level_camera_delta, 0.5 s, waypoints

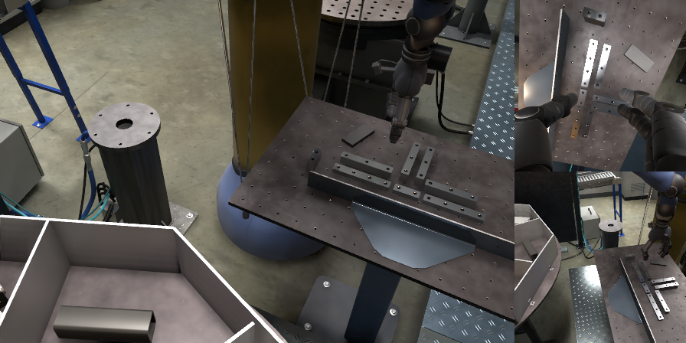R 346 748 898, 0 100 0, 28 0 96, 70, tips 0 -50 177, 15 42 178, -15 42 178. Camera 904, 1 72 70, 100 -1 0

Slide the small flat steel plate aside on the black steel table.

R477529576500457500478t500517498i500490499m500490499
